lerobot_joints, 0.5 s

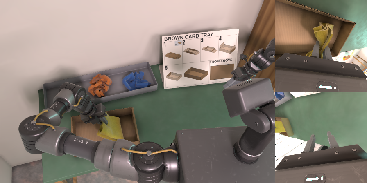R joints 88 40 -94 92 -62 18 -52, 561 -184 160, -2 50 -86, 29 -82 -49, 41. L joints 86 74 -101 103 -63 14 -55, 431 443 100, 4 -38 -92, 10 -92 38, 12. Torso joints 809. Base. Camera -242 295 1203, 61 -2 -79, -6 -100 -2
{"right_j1.pos": 88.0, "right_j2.pos": 39.7, "right_j3.pos": -93.5, "right_j4.pos": 91.6, "right_j5.pos": -61.5, "right_j6.pos": 17.6, "right_j7.pos": -51.7, "right_grip.pos": 37, "left_j1.pos": 86.0, "left_j2.pos": 74.4, "left_j3.pos": -101.4, "left_j4.pos": 103.0, "left_j5.pos": -62.7, "left_j6.pos": 14.1, "left_j7.pos": -54.6, "left_grip.pos": 11, "t1.pos": 808.7, "forward.pos": 0.0, "left.pos": 0.0, "turn_left.pos": 0.0}

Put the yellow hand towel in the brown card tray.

{"right_j1.pos": 88.0, "right_j2.pos": 39.8, "right_j3.pos": -93.5, "right_j4.pos": 91.6, "right_j5.pos": -61.5, "right_j6.pos": 17.6, "right_j7.pos": -51.7, "right_grip.pos": 37, "left_j1.pos": 82.7, "left_j2.pos": 74.8, "left_j3.pos": -103.2, "left_j4.pos": 95.5, "left_j5.pos": -61.2, "left_j6.pos": 13.6, "left_j7.pos": -63.0, "left_grip.pos": 6, "t1.pos": 808.7, "forward.pos": 0.0, "left.pos": 0.0, "turn_left.pos": 0.0}
